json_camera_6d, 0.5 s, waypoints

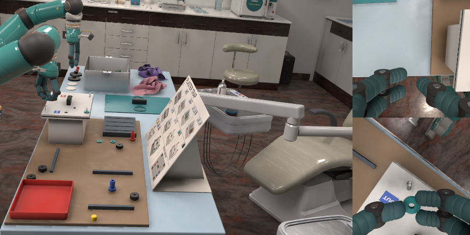R -456 -64 1538, -10 92 37, -72 -32 61, 9, tips 0 -15 130, 12 12 131, -12 12 131. L -430 -226 1796, -10 93 37, 4 37 -93, 11, tips 0 15 146, 12 -13 146, -12 -13 147. Base. Camera 720, 10 -92 -37
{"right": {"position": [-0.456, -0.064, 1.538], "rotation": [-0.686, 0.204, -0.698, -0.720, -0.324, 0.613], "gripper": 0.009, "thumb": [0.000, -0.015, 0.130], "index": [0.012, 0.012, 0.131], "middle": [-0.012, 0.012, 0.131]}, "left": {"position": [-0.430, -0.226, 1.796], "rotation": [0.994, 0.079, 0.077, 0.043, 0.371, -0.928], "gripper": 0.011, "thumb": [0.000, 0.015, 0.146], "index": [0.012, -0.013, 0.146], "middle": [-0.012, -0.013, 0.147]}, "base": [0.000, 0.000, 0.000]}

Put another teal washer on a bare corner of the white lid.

{"right": {"position": [-0.460, -0.059, 1.543], "rotation": [-0.687, 0.205, -0.698, -0.720, -0.329, 0.612], "gripper": 0.000, "thumb": [0.000, -0.007, 0.126], "index": [0.012, 0.006, 0.128], "middle": [-0.012, 0.005, 0.128]}, "left": {"position": [-0.430, -0.226, 1.795], "rotation": [0.994, 0.079, 0.077, 0.043, 0.371, -0.928], "gripper": 0.011, "thumb": [0.000, 0.015, 0.146], "index": [0.012, -0.013, 0.146], "middle": [-0.012, -0.013, 0.147]}, "base": [0.000, 0.000, 0.000]}
